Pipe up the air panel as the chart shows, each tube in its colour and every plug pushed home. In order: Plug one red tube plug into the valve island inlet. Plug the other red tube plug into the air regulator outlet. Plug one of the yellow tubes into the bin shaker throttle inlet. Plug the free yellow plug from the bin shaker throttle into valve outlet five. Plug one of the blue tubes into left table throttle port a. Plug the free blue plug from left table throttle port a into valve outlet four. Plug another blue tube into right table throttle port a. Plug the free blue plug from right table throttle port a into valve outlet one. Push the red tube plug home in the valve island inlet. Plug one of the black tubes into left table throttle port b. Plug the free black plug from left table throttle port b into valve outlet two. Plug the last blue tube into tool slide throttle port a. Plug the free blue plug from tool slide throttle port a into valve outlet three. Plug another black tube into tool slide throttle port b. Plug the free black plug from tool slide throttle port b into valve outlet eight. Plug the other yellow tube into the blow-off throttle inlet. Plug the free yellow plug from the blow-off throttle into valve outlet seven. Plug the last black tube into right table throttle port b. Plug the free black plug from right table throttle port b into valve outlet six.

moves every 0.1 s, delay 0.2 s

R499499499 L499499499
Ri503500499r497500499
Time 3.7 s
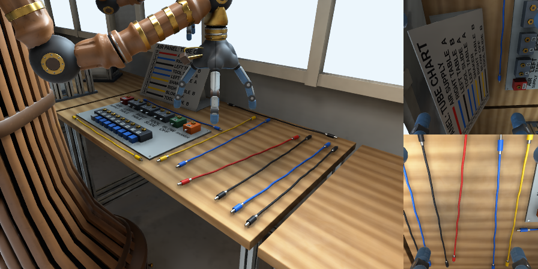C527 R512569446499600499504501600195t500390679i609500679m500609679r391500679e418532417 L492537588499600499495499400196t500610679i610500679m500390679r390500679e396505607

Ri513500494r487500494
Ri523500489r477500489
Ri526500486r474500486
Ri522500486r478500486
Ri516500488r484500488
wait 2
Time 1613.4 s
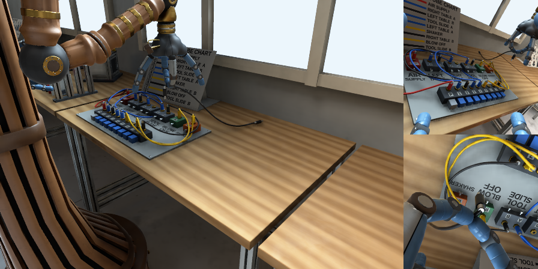C527 R474571498500600499467501594000t500491665i621500674m500510666r379500674e406535427 L337564543598498518504405468196t500610679i610500679m500391679r391500679e287495455

R496499511501503500500e489500516
R497499511501503500500e490499516
R497499511501503500500e495499512
R494501517500505500500e500500511
R490502528500508500500
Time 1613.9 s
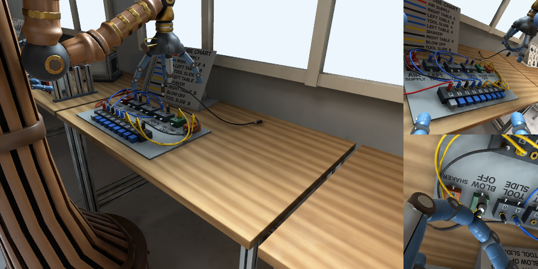C527 R472571504500600499474501597000t500491665i621500674m500510666r379500674e404536434 L337564543598498519504405468196t500610679i610500679m500391679r391500679e287495455

R488503536500511500500
R489503539501511500500
R489504539501511500500
R488505538501511501500
R488506537501510501500
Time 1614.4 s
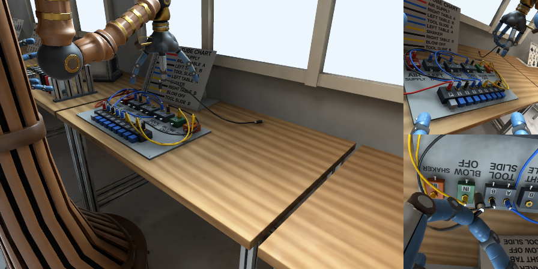C527 R467572521501600499491501600000t500491665i621500674m500509666r379500674e410537440 L337564543598498518504405468196t500610679i610500679m500391679r391500679e287495455

R489506535501510500500
R489506532501511500500
R489506528502511501500
R490507523502509501500
R491507519501507501500
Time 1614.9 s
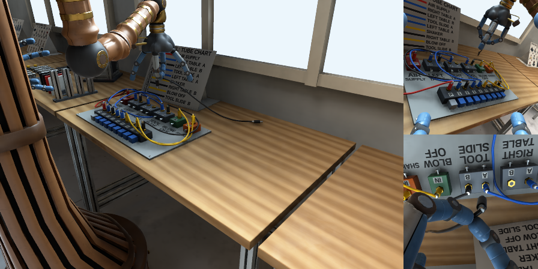C527 R460576540501600498512502599000t500491665i621500674m500509666r379500674e425537448 L337564543598498518504405468196t500610679i610500679m500391679r391500679e287495455

R492508516501506501500
R492510515501504500500
R492511514501503500500
R493512513501503501500
R493513512501503501500
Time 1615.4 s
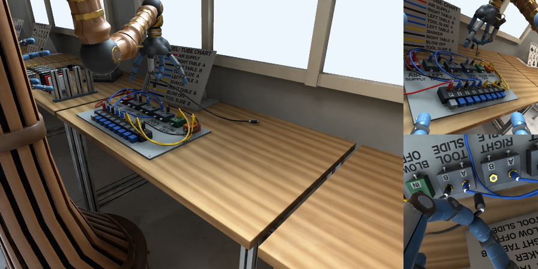C527 R455581550500600499524501597000t500491665i621500674m500509666r379500674e432536453 L337564543598498518504405468196t500610679i610500679m500391679r391500679e287495455

R493514510501503500500
R494514509501503500500
R495514507501503500500
R497513505501503500500
R498512503501503500500
